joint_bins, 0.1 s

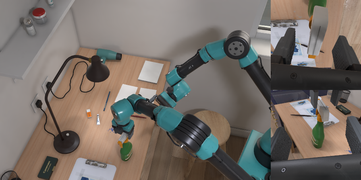R joints -8 43 102 97 57 17, 607 44 272, 29 96 -7, 92 -26 28, 94. L joints -10 40 88 -23 58 -63, 691 213 239, 1 0 -100, -100 -6 -1, 65. Camera 191 852 1551, 35 -53 -77, -86 -51 -3

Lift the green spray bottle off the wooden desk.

129 131 130 140 122 127 255 129 129 130 127 125 129 176
